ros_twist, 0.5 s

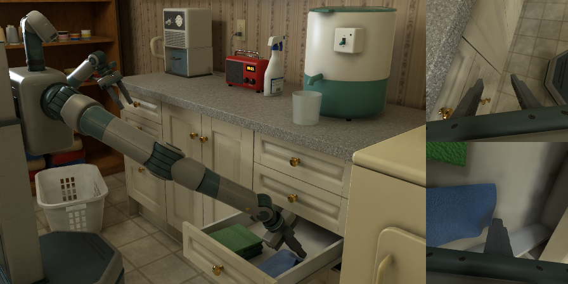R 589 -862 28, 58 -21 -79, 81 0 59, 0. L 526 234 362, 33 -39 -86, -89 -42 -15, 64. Camera -418 -1630 853, 59 74 -32, 78 -63 -1

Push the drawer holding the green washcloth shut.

right_twist: {linear: {x: -0.036, y: -0.004, z: 0.002}, angular: {x: 0.00, y: 0.00, z: 0.00}}
right_gripper: {position: 0.000}
left_twist: {linear: {x: 0.000, y: 0.000, z: 0.000}, angular: {x: 0.00, y: 0.00, z: 0.00}}
left_gripper: {position: 0.064}
